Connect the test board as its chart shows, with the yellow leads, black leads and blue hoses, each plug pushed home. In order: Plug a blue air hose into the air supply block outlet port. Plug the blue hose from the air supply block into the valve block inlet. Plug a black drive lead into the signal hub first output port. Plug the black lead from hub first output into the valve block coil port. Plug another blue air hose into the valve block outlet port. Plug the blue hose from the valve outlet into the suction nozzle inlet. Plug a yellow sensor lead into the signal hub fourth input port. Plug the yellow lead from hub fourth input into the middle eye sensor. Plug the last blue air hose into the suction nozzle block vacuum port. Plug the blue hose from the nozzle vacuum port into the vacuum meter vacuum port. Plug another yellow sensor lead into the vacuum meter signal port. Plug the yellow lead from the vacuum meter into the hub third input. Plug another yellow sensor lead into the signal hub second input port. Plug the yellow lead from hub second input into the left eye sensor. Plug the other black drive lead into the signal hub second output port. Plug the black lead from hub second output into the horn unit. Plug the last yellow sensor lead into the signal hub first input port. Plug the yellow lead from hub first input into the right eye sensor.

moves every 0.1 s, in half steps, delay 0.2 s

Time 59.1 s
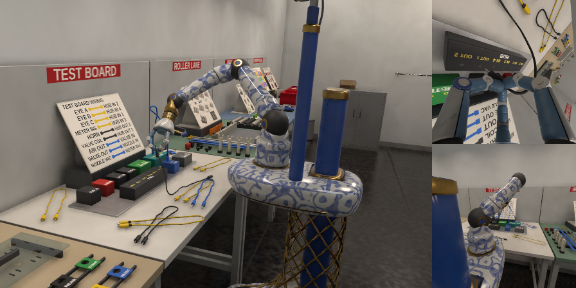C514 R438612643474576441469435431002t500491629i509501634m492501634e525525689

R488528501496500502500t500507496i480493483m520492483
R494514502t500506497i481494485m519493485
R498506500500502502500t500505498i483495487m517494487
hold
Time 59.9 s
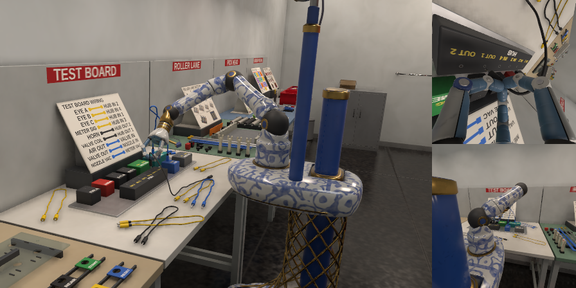C514 R433621643472571435472429435001t500491629i509501634m492501634e521537694

R496512496
R492510495
R492508495
R494506496
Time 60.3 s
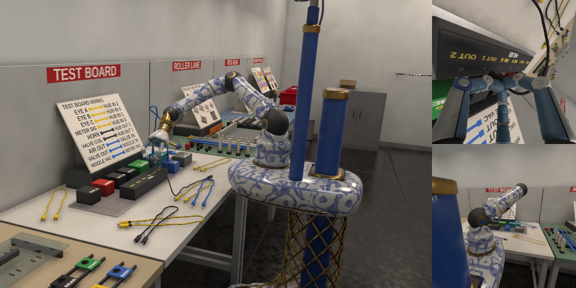C514 R432623643472571435472429435001t500491629i509501634m492501634e519538694

R494506498
R496508500502500500500
R500504506508500497500
R505502514515500493500t500505497i481493485m519492485
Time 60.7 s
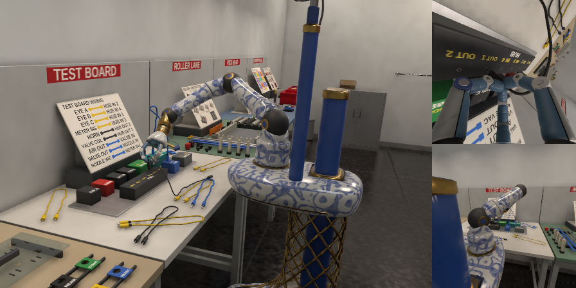C514 R431625642472571435472429435001t500491629i509501634m492501635e518539693

R507500517519500491500t500507496i480492484m520491484
R509500519519500491500t500508494i478491481m522490481
R505500512512500495500t500509494i477490480m523490480
Rt500508495i478491482m522491482
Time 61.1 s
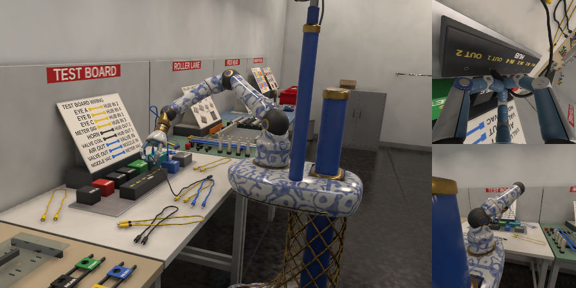C514 R432625644475579443469438428001t500492630i509502635m492502635e516533688

Rt500509494i477490480m523490480
hold
Rt500509493
R500502502502500500500
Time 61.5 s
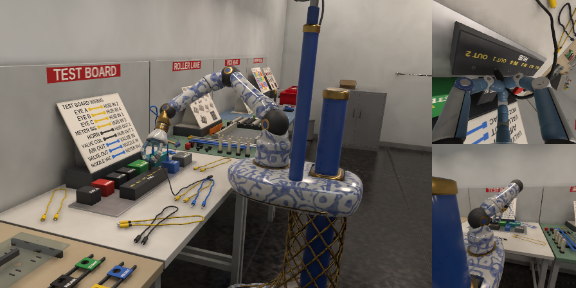C514 R433625646476581446468441426001t500492630i509502635m492502635e516532687

R500508500508500497500
R500514500515500493500
R500518502514500495500
R502522502510500497500
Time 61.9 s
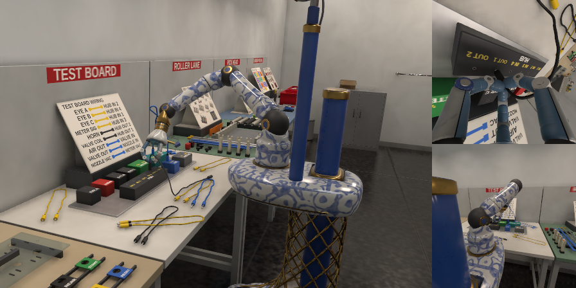C514 R433626646478584450467446423001t500493630i509502635m492502635e514530684

R500528502
R498528502i476489479
R500526502502500498500t500508494m524488479
hold
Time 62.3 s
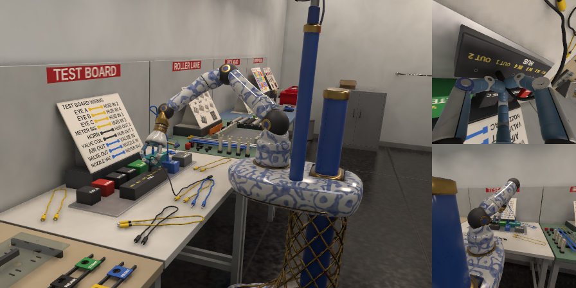C514 R433628646479586454466449421001t500494629i510504635m491504635e512529683

Rt500507495
Rm524487480
hold
R500514502
R500508504i476488480
R500506504t500504497i481491485m518491485
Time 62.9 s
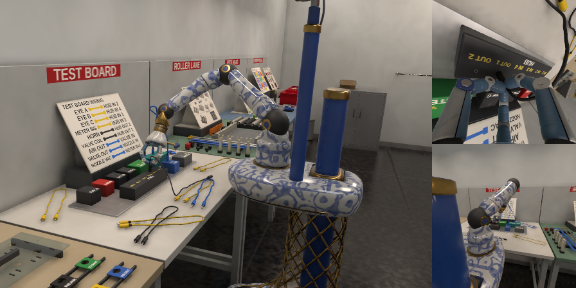C514 R433628646479586454466450421001t500494629i510504635m491504635e512529682

R500504504t500500501i491497493m508497493
Rt500491503i503504497m496504497
Rt500487503i507507497m491506497
Ri508507497m490507498
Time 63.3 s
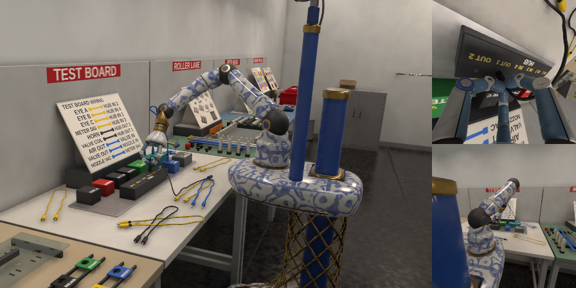C514 R433628646480587454466450420002t500493630i510504635m491504635e513529682

R500500500i507505499m493505500
Ri503501500m498502501
Rt500498500i502501501m499501501
R502492502t500495500i503502501m496502501
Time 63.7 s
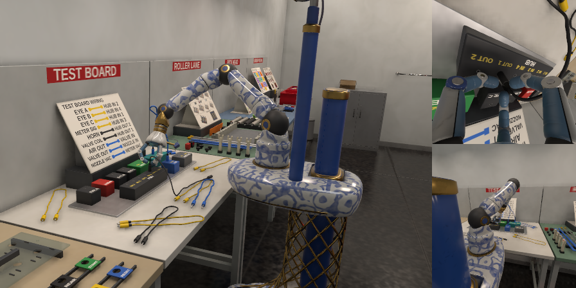C514 R433628646480587454466450420024t500481633i517511632m482510632e512529682

R504482504m496502500
R505466508m497501500
R505450510
R503442512t500494500i506503500m495503500
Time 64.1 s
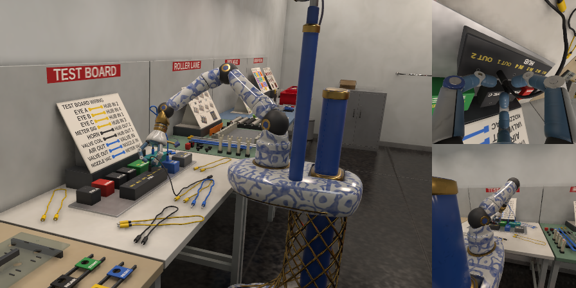C514 R433625647480587455466450420031t500476633i520512633m480512633e514526682

R503442514t500498500i502500500m499501500
R505444512t500494500i506503500m494503500
R511446509502500498500t500499500i501500500m499501500
R522454506506504494500t500494501i505503502m494503502
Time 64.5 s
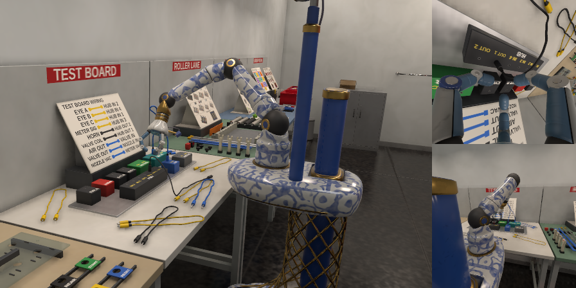C514 R434613650480587455466450420038t500473633i524514633m477514633e519520680

R530462502513508493500t500498501i501501500m499501500
R542474497519514489500t500496502i505503503m495503503
R555484490523518488500t500497502i504502503m496502503
R559488488527518486500t500493508i509505510m491505510
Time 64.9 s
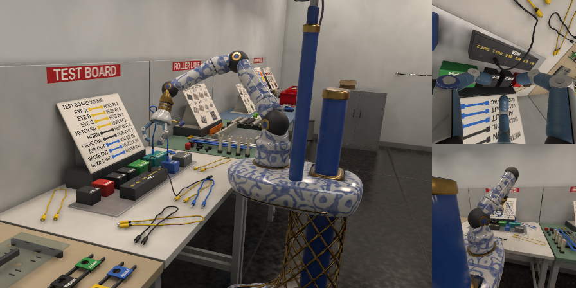C514 R440603651481591462460458419047t500468634i527516634m473516634e526509672

R561488491527518486500t500494508i502501502m498501502
R561492495527520488500t500495506i505503506m495503506
R560498499527518490500t500499501i500500499m500500499
R563508513525516492500t500497503i505503506m495503506
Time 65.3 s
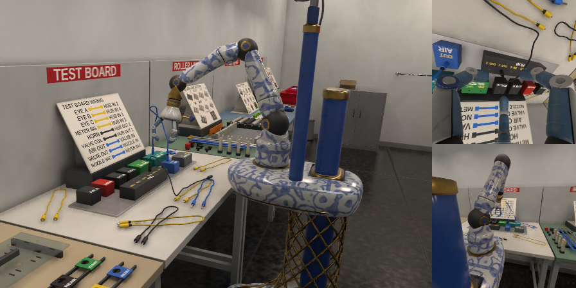C514 R453601649486598483445478420061t500461642i533519640m467519640e533497656

R566522529521514494500t500491504i508505505m492505505
R569534545516512495500t500488504i510506505m490506505
R570542555516510495500t500490502
R572544558516510495500i504502500m496502500
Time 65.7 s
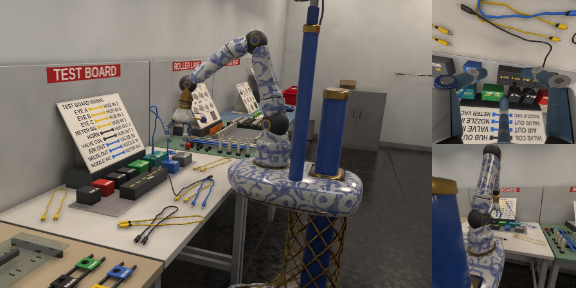C514 R468604654489599502434494425075t500455646i540523646m460523646e539493647

R570542557514510497500
R572540558514510497500
R574542558516510497500
R570542553516510497500
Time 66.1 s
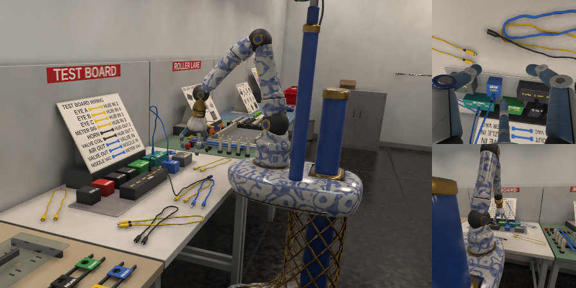C514 R484613667492599513429504430088t500448647i545526647m455526647e542492646

R560540549514510497500
R545530538510506499500
R530518524508504499500
R515508511
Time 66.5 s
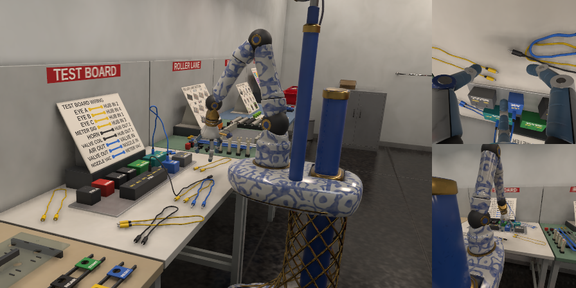C514 R499623679495597524424512436089t500448647i545526647m455526646e541492647

hold
hold
R502522502
R504546504e456520529
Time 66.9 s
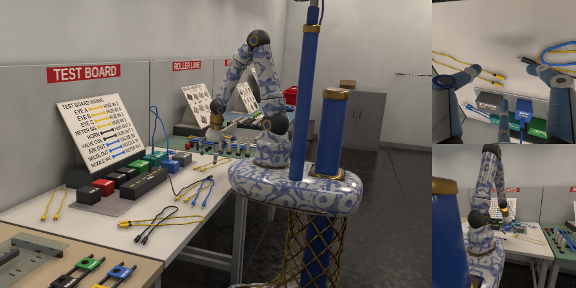C514 R501624681496596526423514437089t500448647i545526647m455526646e540493648

R500554502e446524526
R500550500e443526516
R500540500502500500500e453524508
R500530500e463520505
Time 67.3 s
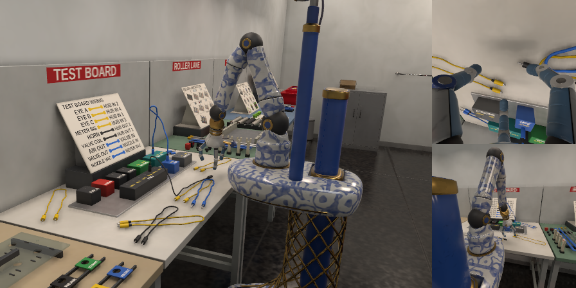C514 R502634682496596526423514437089t500448647i545526647m455526646e529498653

R502526500
R500522500
R500516500
R498508500
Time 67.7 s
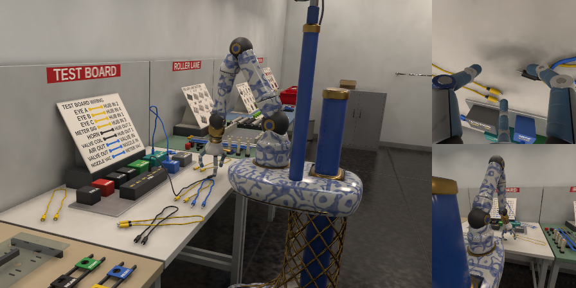C514 R502640682496596527423514437089t500448647i545526647m455526646e523501654

R488504505
R475502512e483506491
R467500514i500503501
R467500514
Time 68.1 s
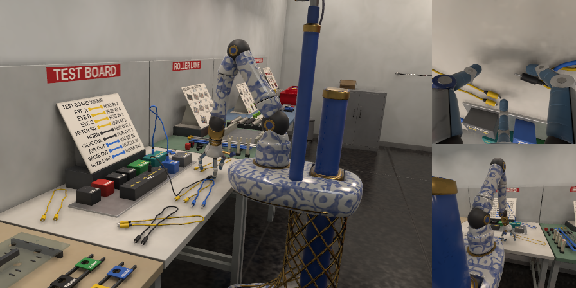C514 R501643682496596526423514437088t500448647i546524646m455526646e520503655

R467500512i500505502
R465500513
R463500515i500506502
R465498513i500507502
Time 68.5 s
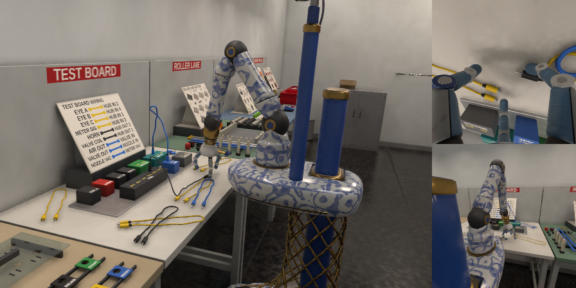C514 R494643684496597526423514437088t500448647i545523646m455526646e518505656

R477486510
R488470505i498504501m501500500
R494450496504496498500t500505500i492494499m506496500
R495440488504492496500t500511499i484488497m515492499
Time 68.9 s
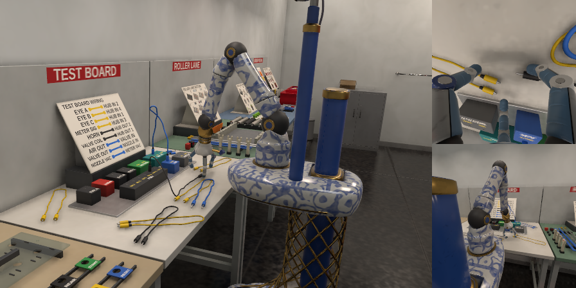C514 R489641686496596526423514437090t500448647i546529648m455526646e521504658

R494456479507486490500t500504500i501498499m504498500
R492478469511480487500t500504500i501499500m502499500
R489492463513476483500t500502498i501500499m500500499
R489498461511476481500t500507499i491494498m507496498
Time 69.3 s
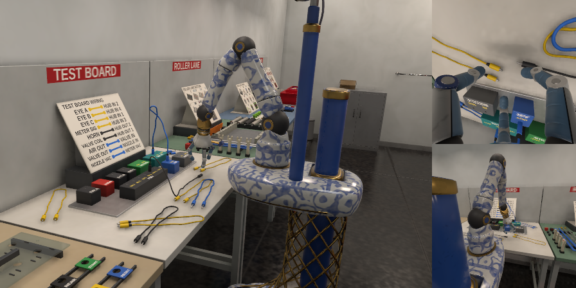C514 R488630683498595531430521432071t500455647i537522646m463521646e526499653

R491500461511476481500t500502499i498499500m502499498
R491500459511474481500t500504494i496498494m505497491
R493498457512474479500t500507490i494497488m506496488
R493498459512476479500t500510488i492495487m508495489
